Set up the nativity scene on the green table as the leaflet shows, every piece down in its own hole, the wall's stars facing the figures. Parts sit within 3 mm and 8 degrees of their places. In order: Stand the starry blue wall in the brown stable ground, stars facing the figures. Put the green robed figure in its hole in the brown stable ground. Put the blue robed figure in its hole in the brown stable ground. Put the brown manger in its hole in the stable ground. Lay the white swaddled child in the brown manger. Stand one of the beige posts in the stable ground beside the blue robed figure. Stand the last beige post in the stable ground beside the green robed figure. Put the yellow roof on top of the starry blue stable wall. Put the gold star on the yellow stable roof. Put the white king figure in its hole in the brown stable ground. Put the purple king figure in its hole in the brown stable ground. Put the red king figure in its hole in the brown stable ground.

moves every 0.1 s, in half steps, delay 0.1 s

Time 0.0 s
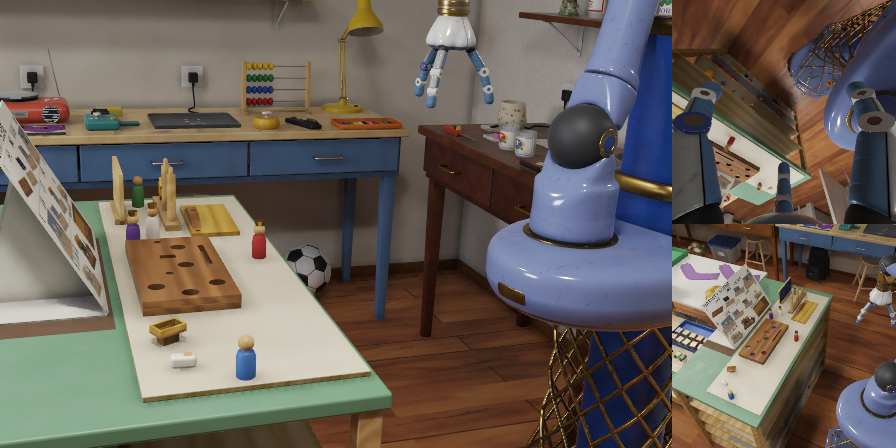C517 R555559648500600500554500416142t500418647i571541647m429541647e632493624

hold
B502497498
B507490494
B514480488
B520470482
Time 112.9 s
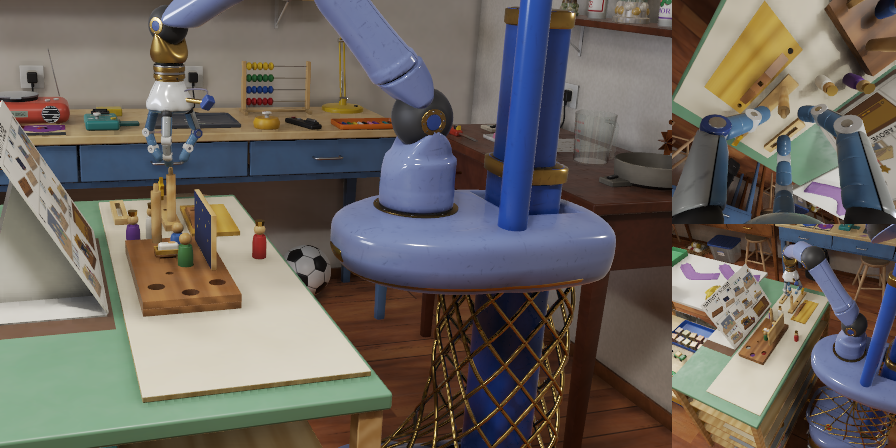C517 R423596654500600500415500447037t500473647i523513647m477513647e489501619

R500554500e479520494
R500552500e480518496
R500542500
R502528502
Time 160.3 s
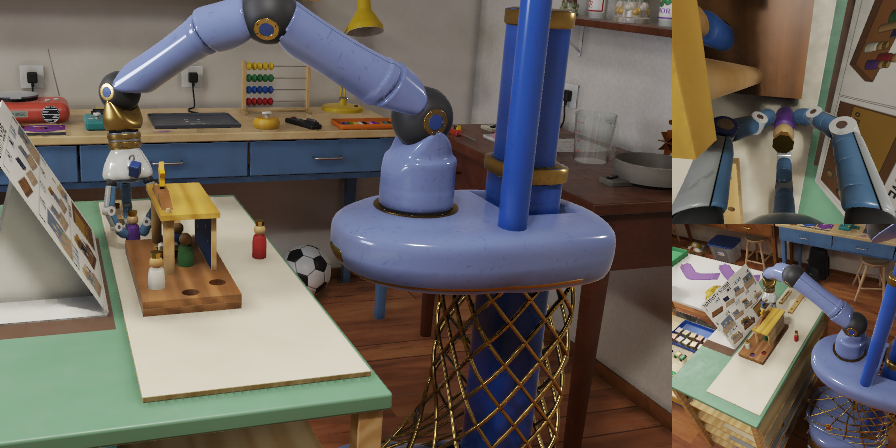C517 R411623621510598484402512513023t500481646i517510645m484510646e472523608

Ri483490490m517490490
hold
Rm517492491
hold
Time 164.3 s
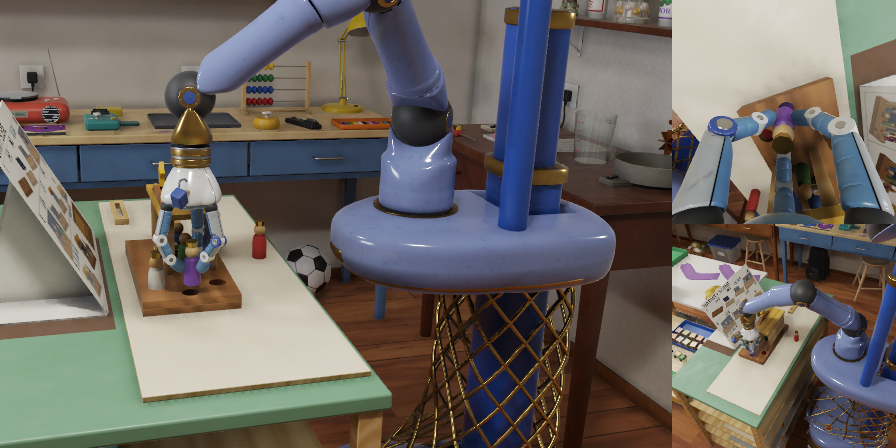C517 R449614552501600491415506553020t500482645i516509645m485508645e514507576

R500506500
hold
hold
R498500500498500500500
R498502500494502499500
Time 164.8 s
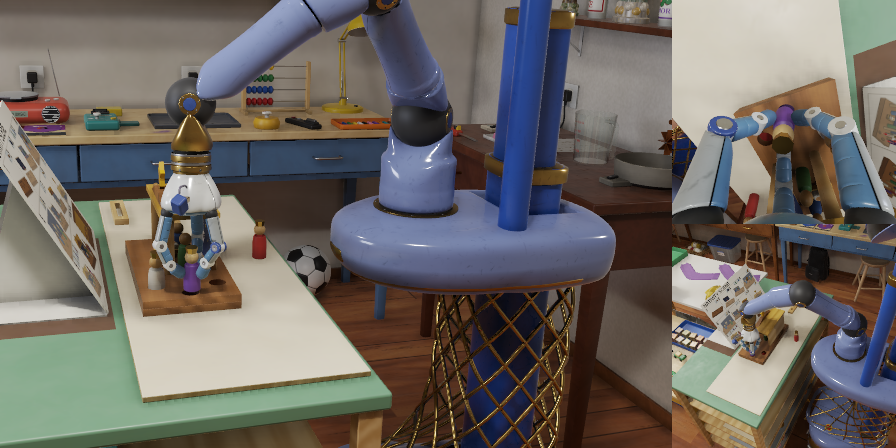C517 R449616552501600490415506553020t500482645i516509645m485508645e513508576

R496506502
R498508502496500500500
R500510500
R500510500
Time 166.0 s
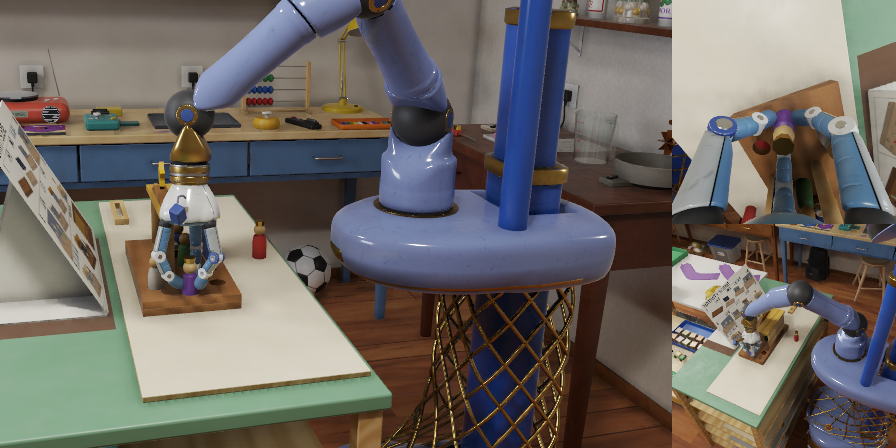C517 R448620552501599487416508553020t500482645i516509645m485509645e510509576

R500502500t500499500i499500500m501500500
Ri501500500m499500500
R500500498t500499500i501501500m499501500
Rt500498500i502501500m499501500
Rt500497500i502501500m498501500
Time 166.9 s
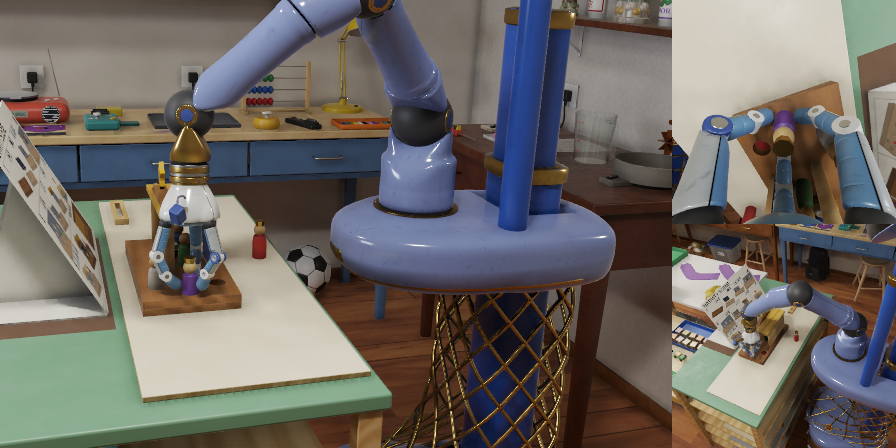C517 R448620552501599487416508553029t500478645i519511645m481511645e510509576

R500470500m499501500
R500440502t500498500i502501500m498501501
R500414502t500497501i502502501m497501502
R501404506502500500500t500497501i503502501
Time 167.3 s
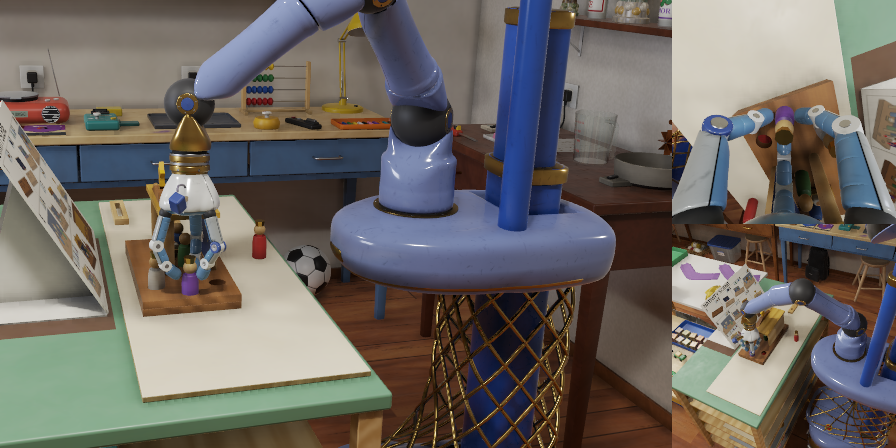C517 R448614552501599487416508553030t500477645i520511645m480512645e512506578

R505408515t500498501m498501501
R512424525502502500500
R516440538502502500500e531470531
R521462550504502498500e527474531
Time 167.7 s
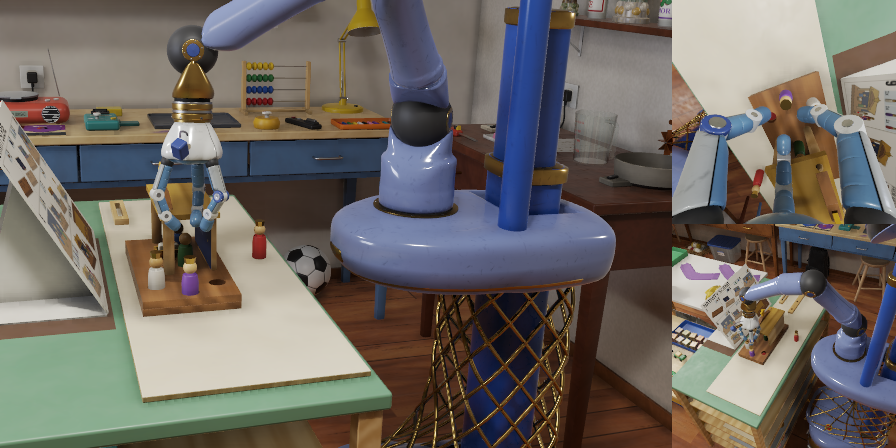C517 R449595555500599487416507553036t500474646i522513646m477513647e518498585

R522482564506502499500
R528496587506504499500
R536504606508506499500
R541510617508506499500
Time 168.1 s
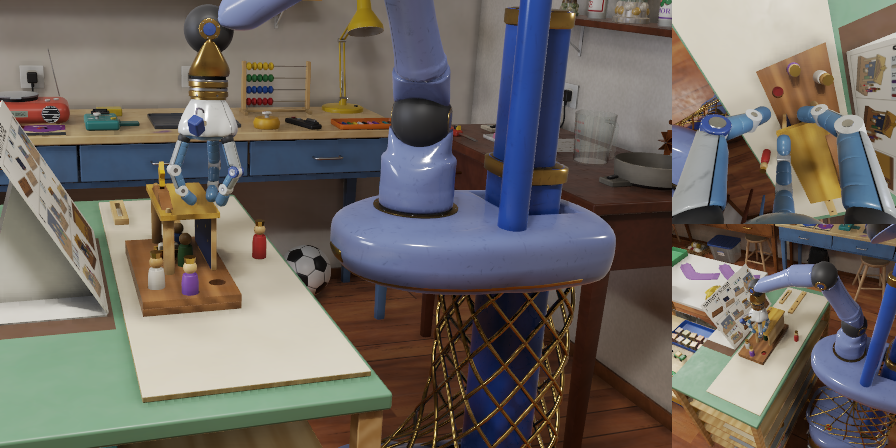C517 R454590568500600490417506555036t500474646i523513646m477513647e524492594

R542516619508506501500
R543522617510504501500
R541528609510504499500
R537532594508504499500
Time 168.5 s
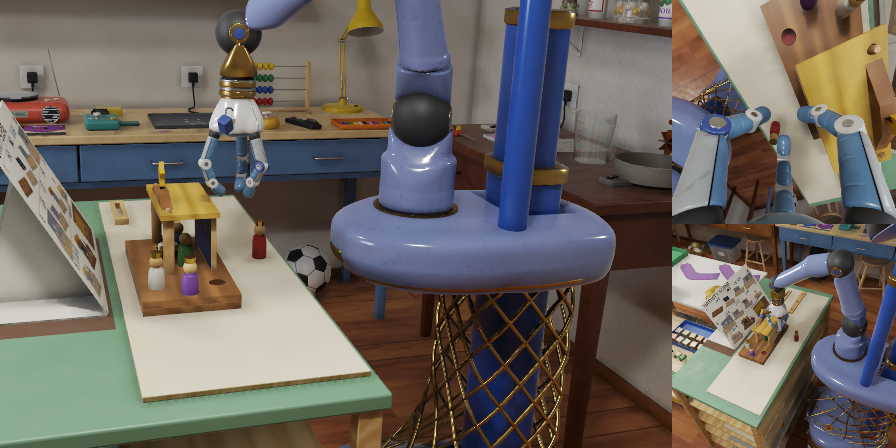C517 R463593592499600495419503559036t500474646i523513646m477513647e529485609

R529534577506504499500
R522538560506504501500
R514542544e488506475
R507538527
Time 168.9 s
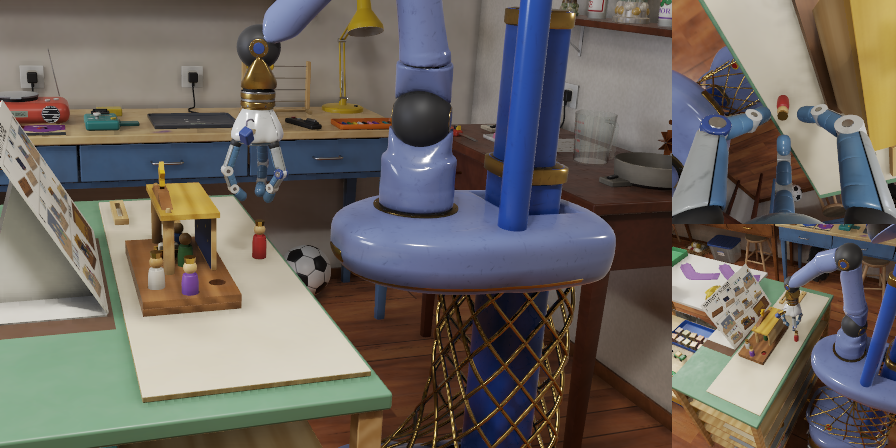C517 R469600609500600498421501561036t500474646i523513646m477513647e530484617

R501530512
R500518504
R500508502
hold
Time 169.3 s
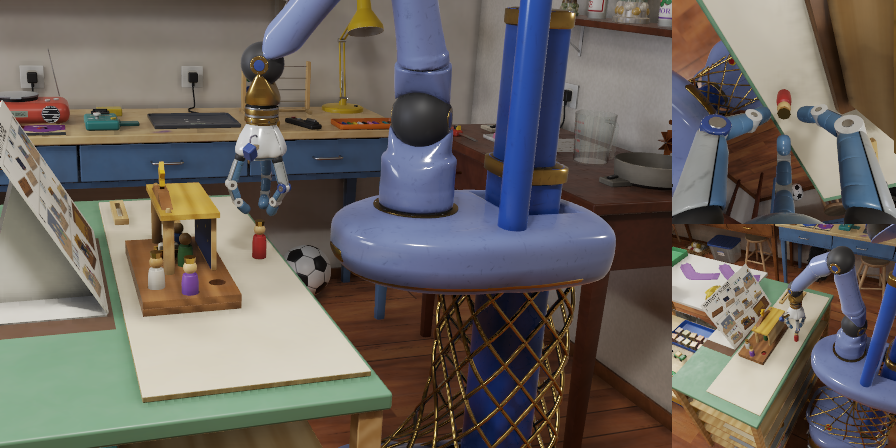C517 R470607613499600500421500561036t500474646i523513646m477513647e527485611

hold
R500508500
R500520500
R500536500502502498500
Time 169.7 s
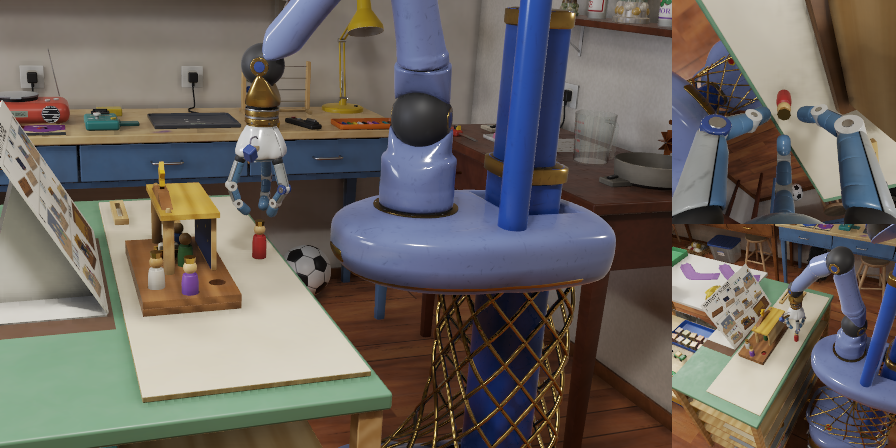C517 R470608613499600500421500561036t500474646i523513646m477513647e526486610

R500544500
R500550502500500500500
R500552504
R500542502
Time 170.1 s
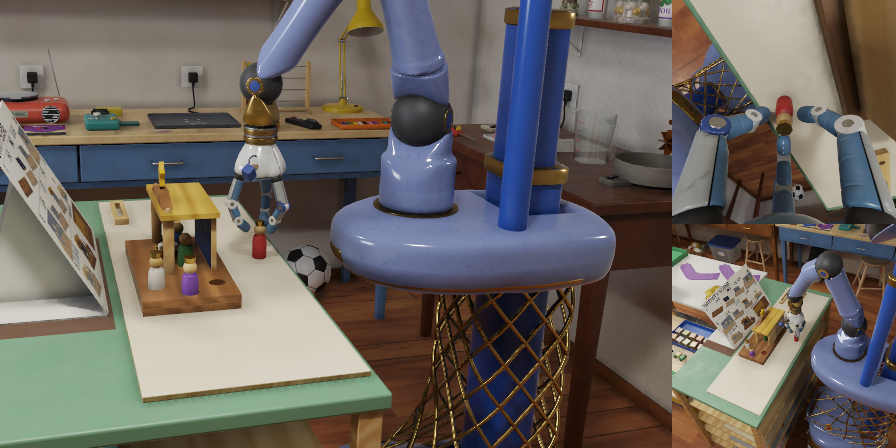C517 R470616613500600501421500562036t500474646i523513646m477513647e519489603

R500528500
R500512500
hold
R500500500
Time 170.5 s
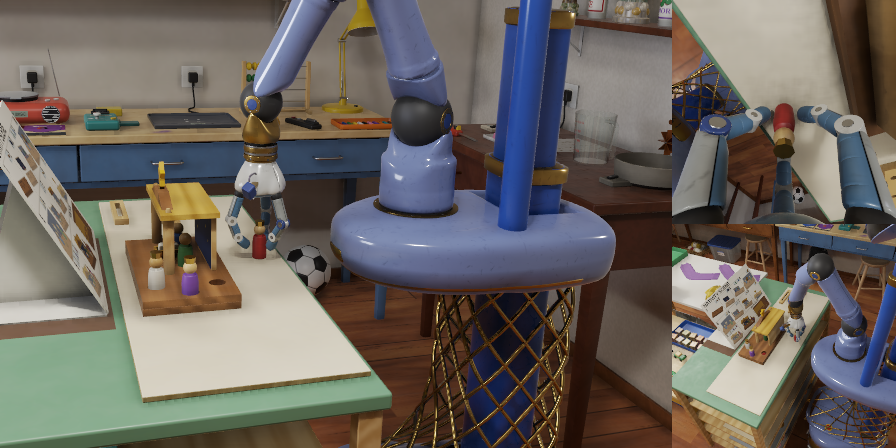C517 R470623613500600500421500562036t500474646i523513646m477513647e513492601

hold
Rt500502500i499499500m503499500
Rt500508500i494497500m507496500
Rt500501500i499500500m502499499
Rt500506498i492495497m508495496
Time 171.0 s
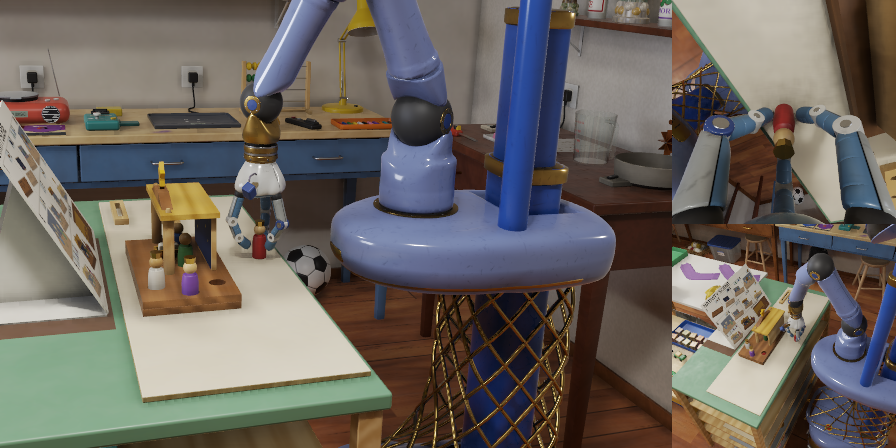C517 R470623613500600500421500562028t500479646i520511646m481511647e513492601

Rt500503500i497498500m504498500
Rm502499501
Rt500502499i498499499m502499499
Rt500508496i489494494m510494494
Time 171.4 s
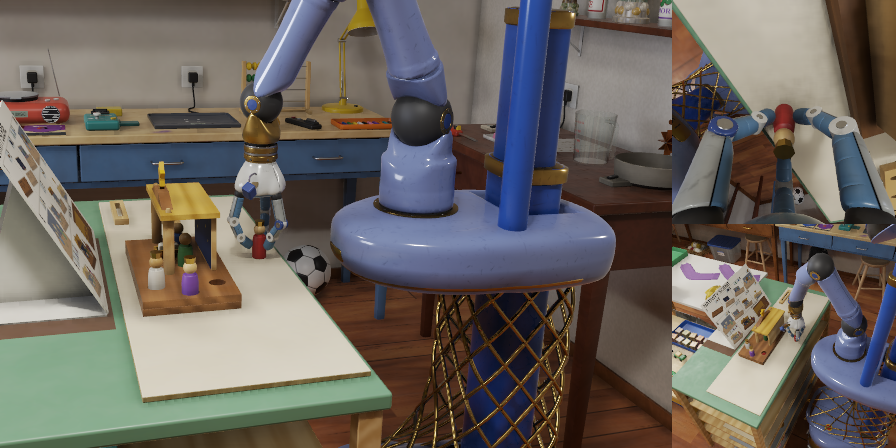C517 R470623613500600500421500562024t500480647i518510646m484510646e513492601

Rt500513493i482490489m517490489
Rt500513493
hold
Rt500512494
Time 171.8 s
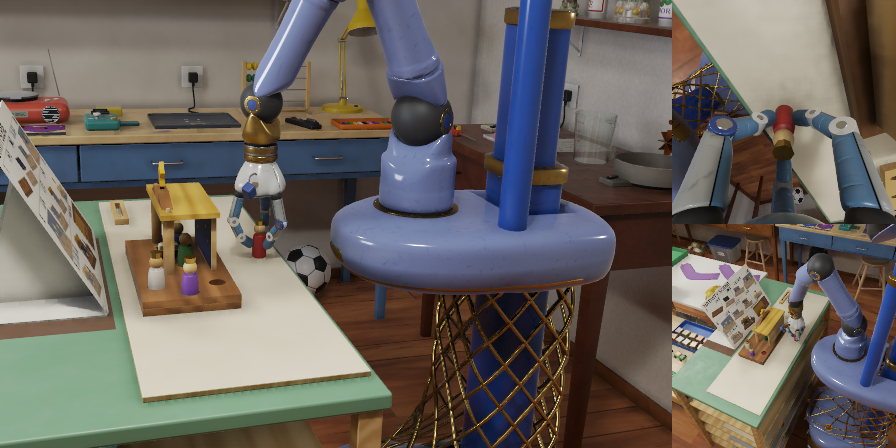C517 R470623613500600500421500562020t500482645i516510645m485509645e513492601

Ri484490491
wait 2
R500488500
R500472500
R502444498
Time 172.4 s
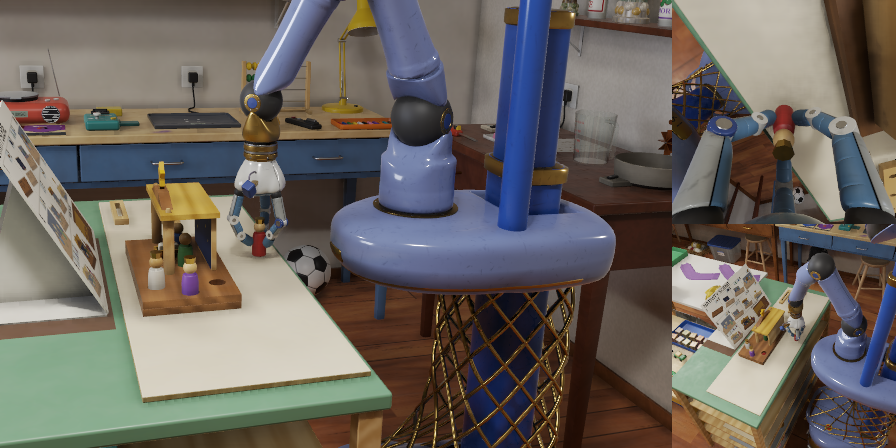C517 R470622613500600500421500562020t500482645i516509645m485509644e514492601

R502422496
R501412494
R497416490
R492424477502504500500
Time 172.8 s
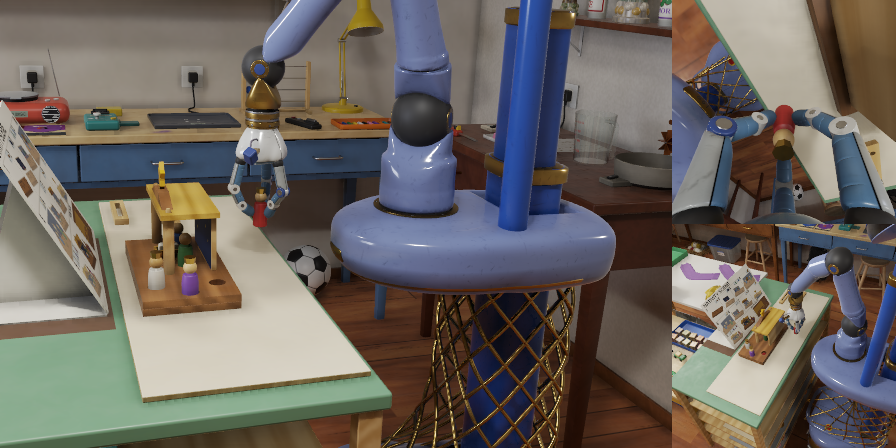C517 R470606612499600500421500562020t500482645i516509645m485509644e526486610

R488434461502508498500
R484450442500510498500
R479464426500510500500e502506456
R475472409500512500500
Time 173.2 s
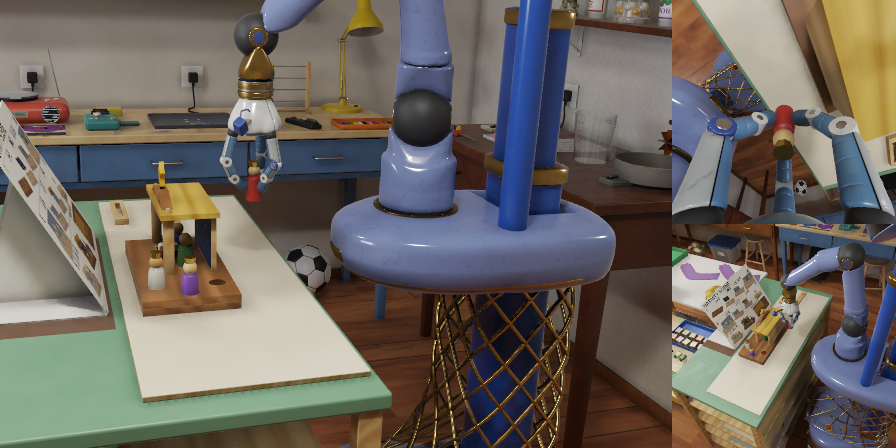C517 R467593603500600500425500566020t500481645i516509645m485509644e532483619

R474476395500514500500
R469478388498516500500
R469482390498516500500
R475488405498514500500
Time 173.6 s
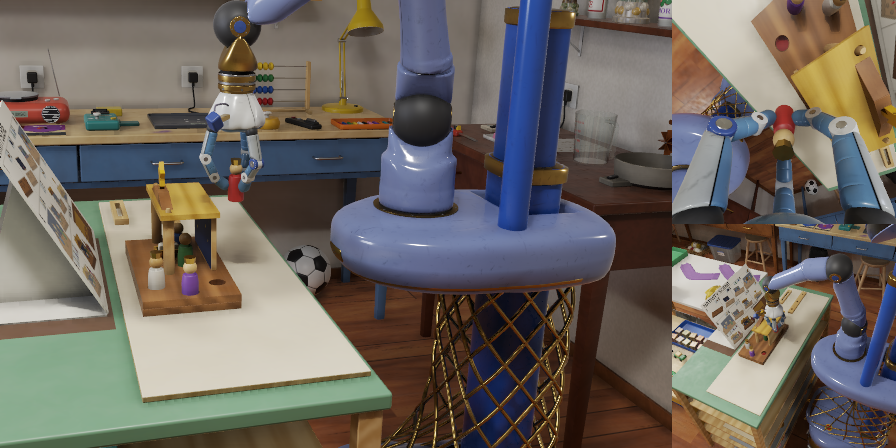C517 R461588582500600501432499573020t500482645i516509645m485509644e531487602

R482496422498512502500
R487516444498508502500
R490540461498506500500
R493570473498504500500
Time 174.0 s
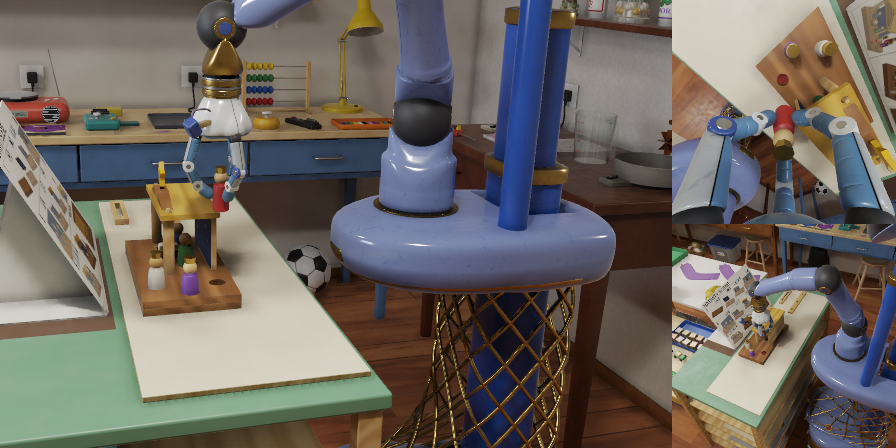C517 R458590567500600501437499578020t500482645i516509645m485509644e529493590

R496590481e478536454
R499598492e478538456
R500590498
R500568502
